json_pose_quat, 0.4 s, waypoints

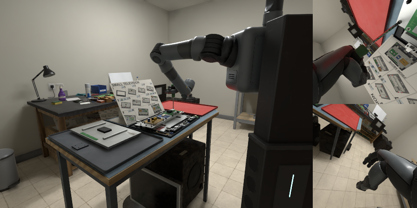R 469 -516 184, 0 0 -100, 84 54 0, 63, tips 16 7 123, 27 86 125, 6 86 125, -16 86 121. L 617 408 176, 20 97 -16, -96 22 18, 0, tips 23 -35 95, 24 -40 69, 6 -38 65, -13 -37 59. Base. Camera -683 453 370, 98 1 -22, 1 -100 -1
{"right": {"position": [0.469, -0.516, 0.184], "rotation": [0.000, 0.477, 0.879, 0.000], "gripper": 0.063, "thumb": [0.016, 0.007, 0.123], "index": [0.027, 0.086, 0.125], "middle": [0.006, 0.086, 0.125], "ring": [-0.016, 0.086, 0.121]}, "left": {"position": [0.617, 0.408, 0.176], "rotation": [0.462, -0.424, 0.630, 0.457], "gripper": 0.000, "thumb": [0.023, -0.035, 0.095], "index": [0.024, -0.040, 0.069], "middle": [0.006, -0.038, 0.065], "ring": [-0.013, -0.037, 0.059]}, "base": [0.000, 0.000, 0.000]}

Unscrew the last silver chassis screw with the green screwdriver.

{"right": {"position": [0.470, -0.516, 0.183], "gripper": 0.062, "thumb": [0.017, 0.008, 0.123], "index": [0.027, 0.085, 0.125], "middle": [0.006, 0.087, 0.125]}, "left": {"position": [0.585, 0.410, 0.177], "rotation": [0.345, -0.554, 0.515, 0.555], "thumb": [0.023, -0.036, 0.094], "index": [0.024, -0.041, 0.066], "middle": [0.006, -0.040, 0.060], "ring": [-0.013, -0.038, 0.058]}}
